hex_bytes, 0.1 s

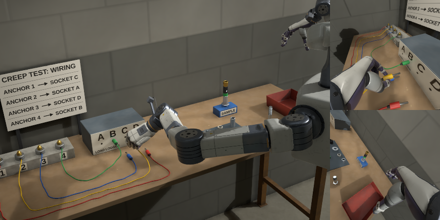R 577 663 1942, 0 100 0, -79 0 62, 96, tips 15 -12 123, 21 106 124, 4 106 125, -13 107 122, -28 104 102. L -173 946 1581, -24 87 44, 88 0 48, 4, tips 16 -34 124, 16 -61 125, 7 -45 63, -10 -43 56, -22 -42 51. Base. Camera 1022, -2 45 89, 100 4 0

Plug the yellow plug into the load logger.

8008008008008008000008008008008008008008008008008008008008008008008626F482980F7FC817FFF800800800800800800800800800800800800800800800800800800
